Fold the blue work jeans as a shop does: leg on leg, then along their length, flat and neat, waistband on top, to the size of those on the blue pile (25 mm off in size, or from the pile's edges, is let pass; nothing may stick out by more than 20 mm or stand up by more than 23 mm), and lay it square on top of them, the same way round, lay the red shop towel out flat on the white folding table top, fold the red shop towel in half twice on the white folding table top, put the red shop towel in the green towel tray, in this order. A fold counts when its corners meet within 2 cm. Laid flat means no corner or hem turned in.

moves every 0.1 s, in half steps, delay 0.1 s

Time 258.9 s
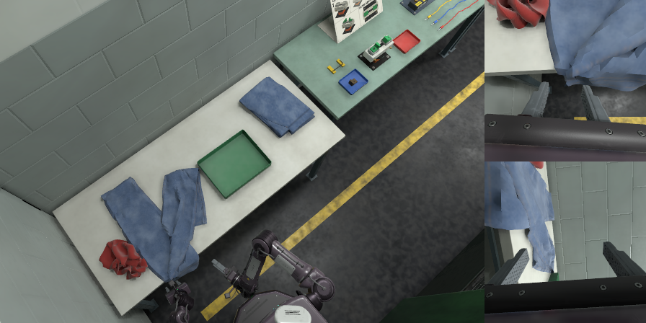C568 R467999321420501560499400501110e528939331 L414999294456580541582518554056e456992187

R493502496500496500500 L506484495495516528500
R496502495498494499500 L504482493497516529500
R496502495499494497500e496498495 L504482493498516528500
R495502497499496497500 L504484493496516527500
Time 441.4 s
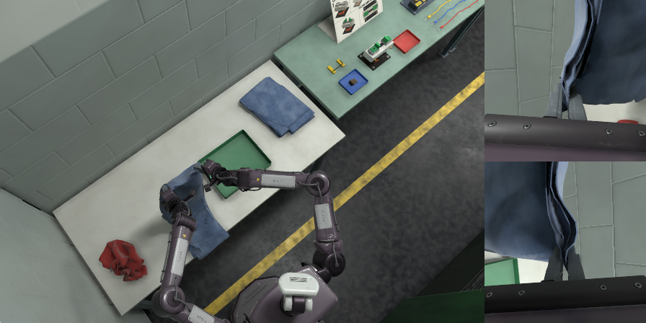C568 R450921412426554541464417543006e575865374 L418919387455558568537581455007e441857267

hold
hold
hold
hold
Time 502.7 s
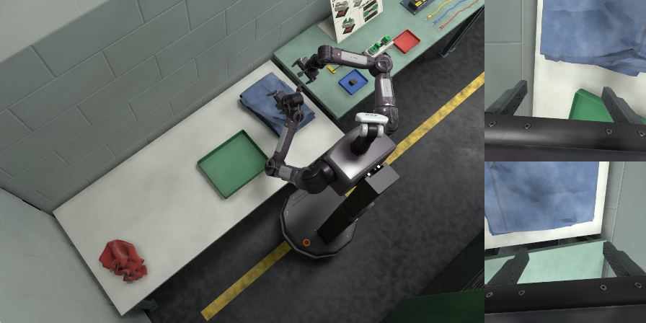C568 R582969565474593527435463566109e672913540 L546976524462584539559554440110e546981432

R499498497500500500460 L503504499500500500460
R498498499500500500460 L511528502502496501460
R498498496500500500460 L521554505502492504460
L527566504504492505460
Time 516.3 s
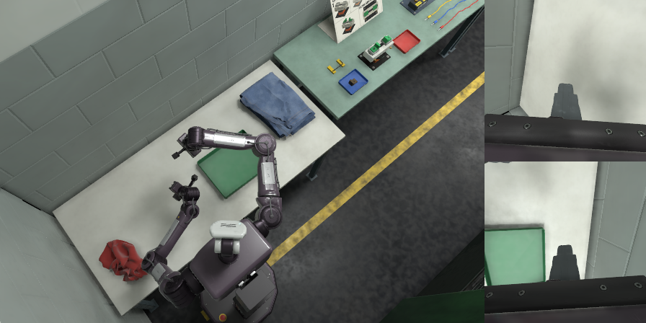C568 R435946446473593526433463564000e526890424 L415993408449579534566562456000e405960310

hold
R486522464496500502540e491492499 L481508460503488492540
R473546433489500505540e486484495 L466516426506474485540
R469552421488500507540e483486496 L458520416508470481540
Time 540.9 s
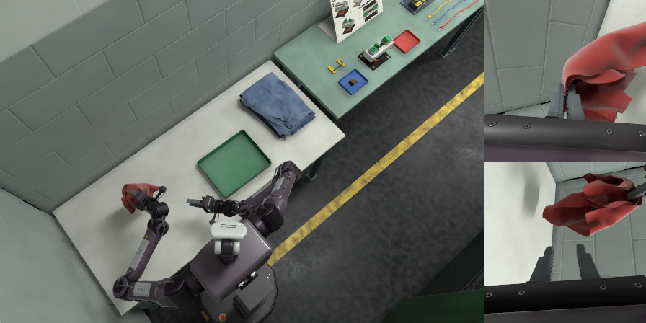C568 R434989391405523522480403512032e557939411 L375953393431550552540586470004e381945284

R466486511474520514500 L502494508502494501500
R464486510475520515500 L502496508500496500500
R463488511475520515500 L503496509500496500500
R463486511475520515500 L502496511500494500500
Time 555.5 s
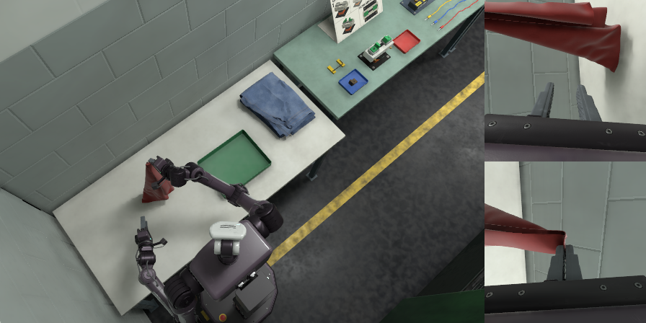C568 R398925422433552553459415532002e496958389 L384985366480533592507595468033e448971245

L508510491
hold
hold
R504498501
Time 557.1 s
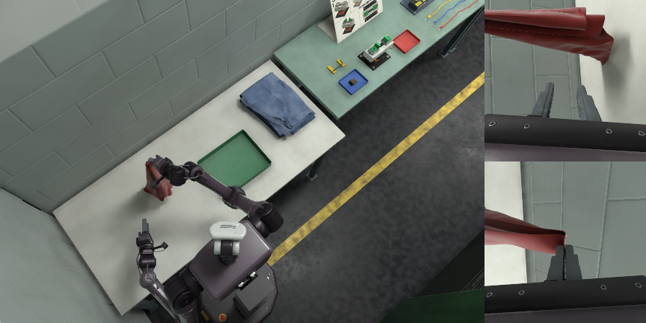C568 R398924422434553553458415533002e494958387 L385986366482531593506595470033e449971245

hold
hold
hold
hold
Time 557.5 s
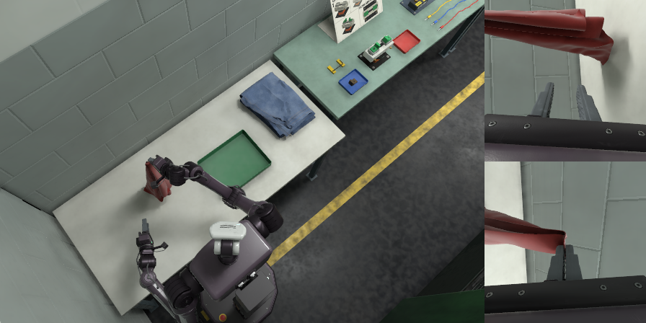C568 R398924422434553553458415533002e494958387 L385986366482531593506595470033e449971245

hold
hold
hold
hold
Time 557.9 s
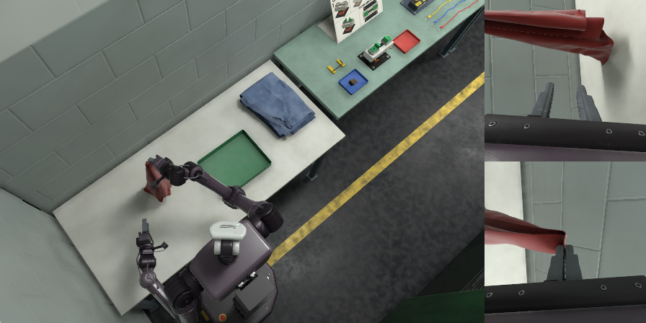C568 R398924422434553553458415533002e494958387 L385986366482531593506595470033e449971245

hold
hold
hold
hold
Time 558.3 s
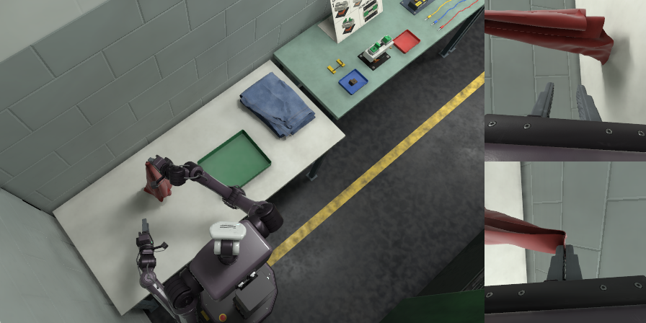C568 R398924422434553553458415533002e494958387 L385986366482531593506595470033e449971245

hold
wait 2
Re493492503
Re487488505
Re483486503
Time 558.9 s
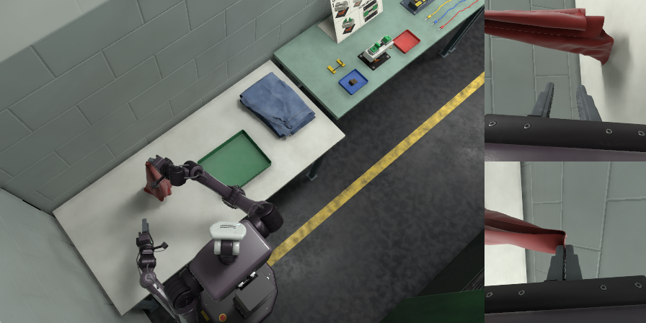C568 R398924422434553554459415532002e493957388 L385986366482531593506595470033e449971245

Re482486502
Re482484505
Re482482505
Re482482505
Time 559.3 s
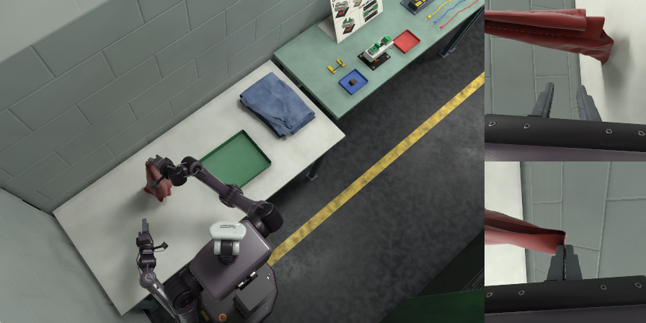C568 R398924422434553553458415532002e489954388 L385986366482531593506595470033e449971245

Re483480508
R503494499499498502500 L505502503500500490500
R503490499501494503500 L508506510499502477500
R503488502501492503500 L507510514499502473500
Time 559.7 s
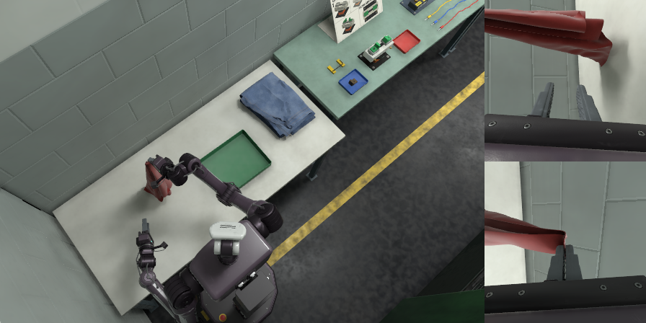C568 R398923422432552552459415532002e487951390 L385987367485533593514594469033e447972247

R505486503501492503500 L507510514499502470500
R505484503502492504500 L510510514499502470500
R504484501503492502500e516488530 L510510514499502470500
R504486501502492501500 L510510514499502470500
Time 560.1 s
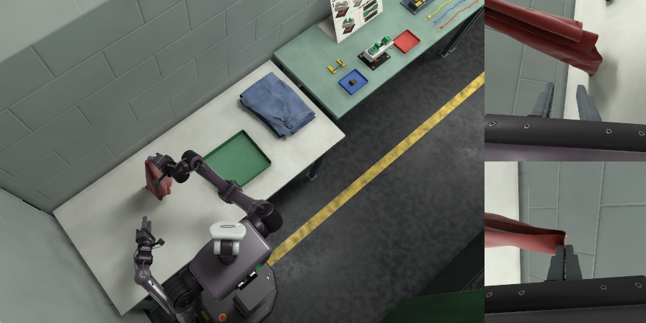C568 R398921423429550549459413528002e489951392 L386989370493535593532589469033e443973250

R503484502501492503500 L508510513500502471500
R503484502502492504500 L508508513500502471500
R506484502502492504500 L509506516499502470500
R506484502502490504500 L510508514499502470500
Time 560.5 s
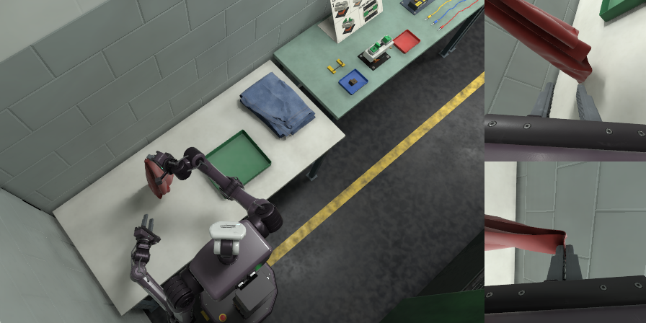C568 R398918423425548545459412525002e491949395 L388992373503536593552579468033e439974254

R506486502502492504500 L511508512499504470500
R504486501501492503500 L508506513499504470500
R503484499501492503500 L505506513499502470500
R502484501502492504500 L505508513500502471500
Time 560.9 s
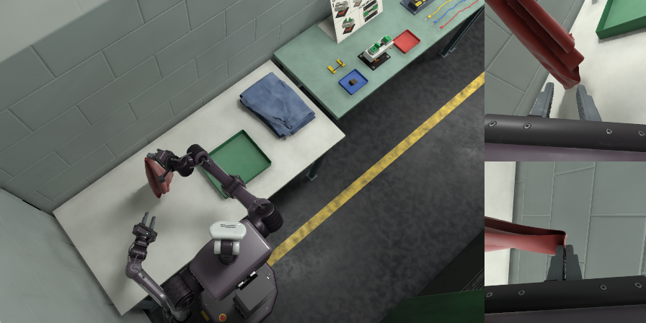C568 R398915424421546541460411522002e492948397 L389994376513535593568565466033e433975259

R502486501502492504500 L505510513500502471500
R503486502502492504500 L507508514497502472500e482506534
R504486501502492504500 L507508514497502472500
R504486501501492503500 L507508514499502470500
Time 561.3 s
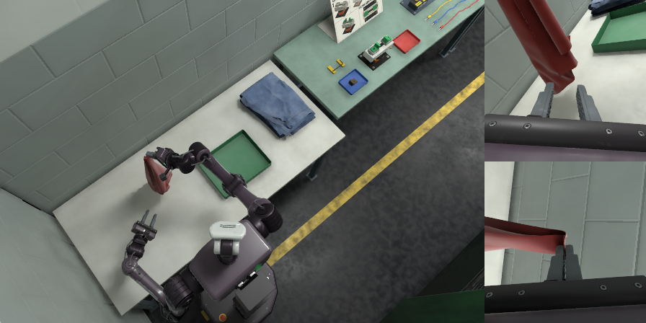C568 R398912425417543536461410518002e494948399 L390996380522532592580548464033e430976265

R503486502502492504500e513490516 L508508513500502471500
R503486502503492502500 L508508513500502471500
R506484502502492504500e516488518 L507508514499502470500
R506484502502492504500 L507506514499502470500
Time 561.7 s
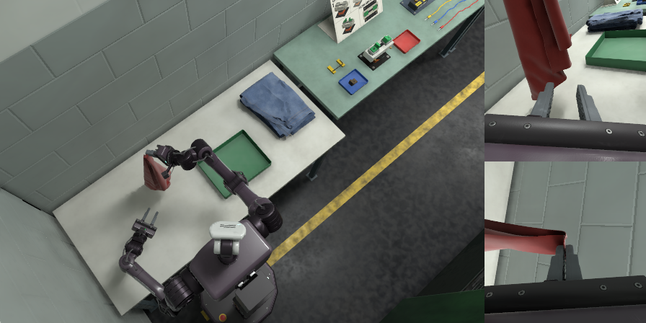C568 R398910425414541532462409514002e495946402 L391998383530526592589527463033e427977270

R505486503502492504500e516490518 L510506514499502470500e470492516
R504486501501492503500e518488520 L507506514499502473500e464490507
R506486499501492503500 L505506511499502473500e466490508
R504490498503494502500e510494510 L505502506499502480500
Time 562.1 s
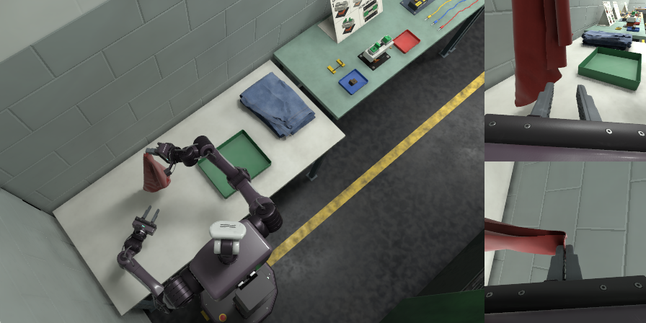C568 R398907426412538527464408511002e499944406 L392999387537519591592506461033e421975273

R503494499502496501500 L502500501500500493500
R504496498 L503498499
L504498498500500500500
hold
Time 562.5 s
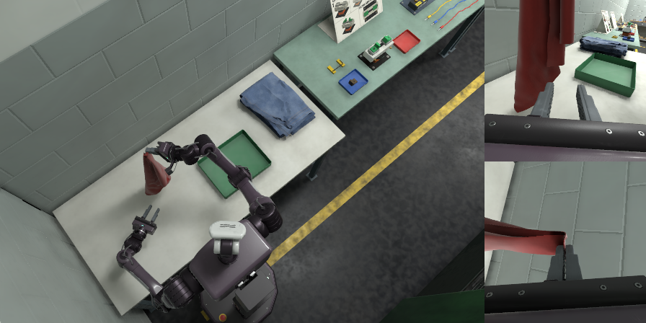C568 R398906426411537525464407510002e500943407 L392999387538517591592500461033e419975274

hold
hold
hold
hold
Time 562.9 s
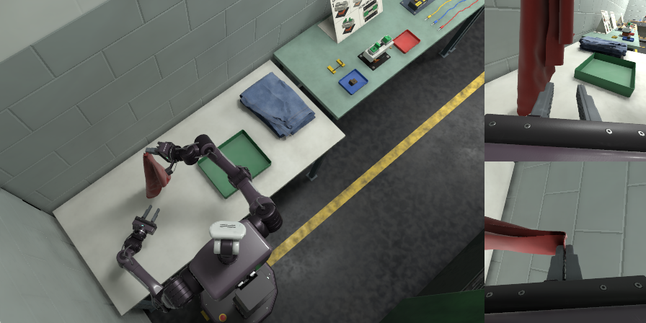C568 R398906426411537525464407510002e500943407 L392999387538517591592500461033e419975274

hold
hold
hold
hold
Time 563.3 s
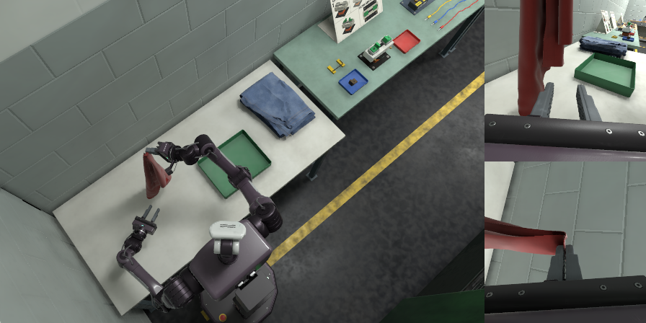C568 R398906426411537525464407510002e500943407 L392999387538517591592500461033e419975274

hold
hold
hold
hold
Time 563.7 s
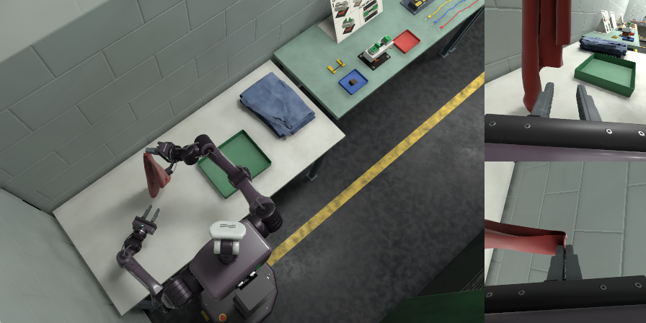C568 R398906426411537525464407510002e500943407 L392999387538517591592500461033e419975274

hold
hold
hold
hold
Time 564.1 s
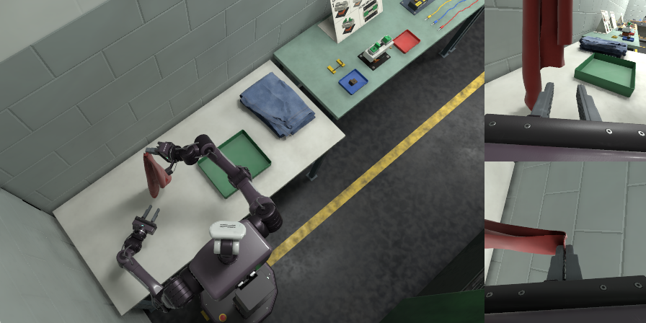C568 R398906426411537525464407510002e500943407 L392999387538517591592500461033e419975274

hold
hold
hold
hold
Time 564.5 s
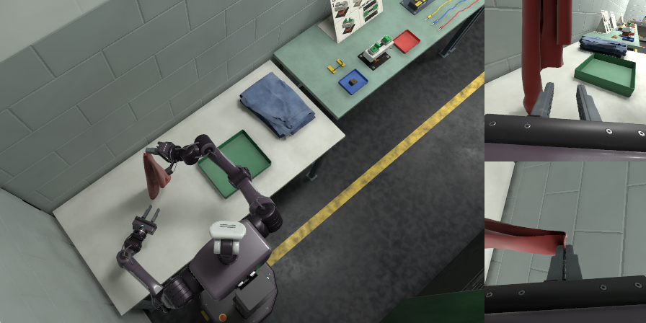C568 R398906426411537525464407510002e500943407 L392999387538517591592500461033e419975274

hold
hold
R504498501513492502500e524502511
R506498502524484504500e545502519
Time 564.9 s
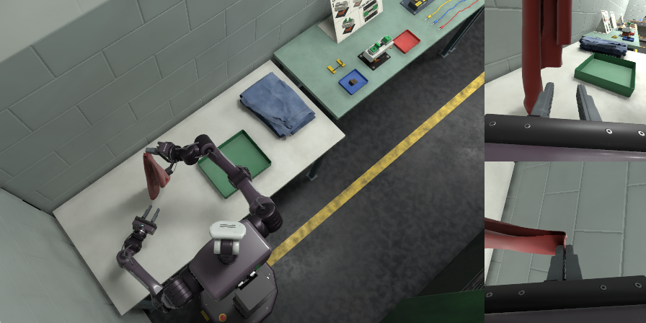C568 R398906426410537525464407508002e500943407 L392999387538517591592500461033e419975274

R509498501527482504500
R510498500527480504500
R507498497527480504500
R505498496527482504500
